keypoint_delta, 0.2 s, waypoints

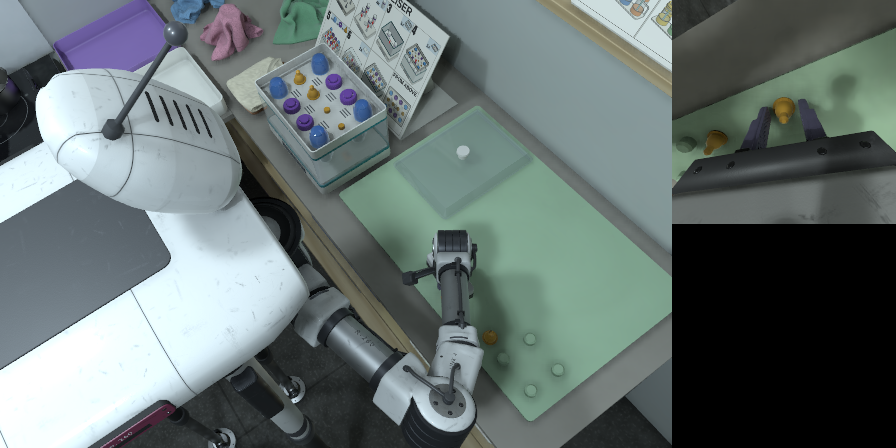R 93 1234 515, 0 100 0, -42 0 91, 40. Base. Camera 1261, -11 86 50, 99 12 0

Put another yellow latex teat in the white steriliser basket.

R499499500486500534517500467 B500500500
